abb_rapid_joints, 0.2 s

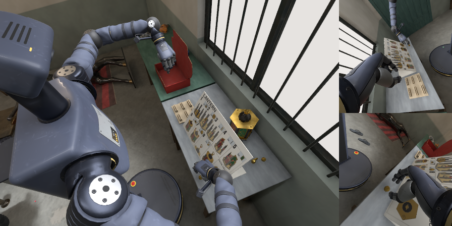R joints 49 52 -93 95 100 -38 -72, 375 -172 862, 0 0 -100, -11 99 0, 33, tips 15 23 125, 24 71 125, 6 71 125, -10 40 66, -21 40 59. L joints 83 71 -81 97 125 -75 -68, 471 296 1188, 0 -7 -100, -1 100 -7, 7, tips 16 -31 125, 16 -62 126, 7 -44 74, -10 -40 66, -21 -39 59. Torso joints 873. Base. Camera 222 -366 1733, 18 58 -79, 88 -46 -14
T_ROB_R: MoveAbsJ [48.8,51.9,-93.2,95.4,99.6,-37.8,-71.8], vmax, fine, tool0;
T_ROB_R: g_MoveTo 33.2;
T_ROB_R: Set_thumb [14.8,22.6,124.7];
T_ROB_R: Set_index [23.7,70.8,125.3];
T_ROB_R: Set_middle [6.2,70.7,125.2];
T_ROB_R: Set_ring [-9.8,40.1,65.9];
T_ROB_R: Set_little [-21.4,39.5,59.3];
T_ROB_L: MoveAbsJ [83.4,70.8,-81.3,96.8,125.5,-75.3,-68.1], vmax, fine, tool0;
T_ROB_L: g_MoveTo 6.8;
T_ROB_L: Set_thumb [15.5,-31.0,124.6];
T_ROB_L: Set_index [15.9,-61.9,125.8];
T_ROB_L: Set_middle [6.7,-43.7,74.4];
T_ROB_L: Set_ring [-9.7,-40.0,66.0];
T_ROB_L: Set_little [-21.5,-39.2,59.5];
Set_torso [872.8];
Set_base [0.0,0.0,0.0];

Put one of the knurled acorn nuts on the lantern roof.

T_ROB_R: MoveAbsJ [46.8,50.3,-92.8,92.4,100.3,-37.0,-74.3], vmax, fine, tool0;
T_ROB_R: g_MoveTo 33.4;
T_ROB_R: Set_thumb [14.7,22.7,124.7];
T_ROB_R: Set_index [23.7,70.7,125.3];
T_ROB_R: Set_middle [6.3,70.7,125.2];
T_ROB_R: Set_ring [-9.8,40.5,65.7];
T_ROB_R: Set_little [-21.2,39.5,59.0];
T_ROB_L: MoveAbsJ [83.4,70.7,-81.3,96.7,125.5,-75.3,-68.1], vmax, fine, tool0;
T_ROB_L: g_MoveTo 6.4;
T_ROB_L: Set_thumb [15.7,-30.1,124.7];
T_ROB_L: Set_index [16.5,-62.7,125.8];
T_ROB_L: Set_middle [6.6,-43.8,73.7];
T_ROB_L: Set_ring [-9.8,-40.0,65.6];
T_ROB_L: Set_little [-20.9,-39.4,58.9];
Set_base [-0.1,0.0,0.0];
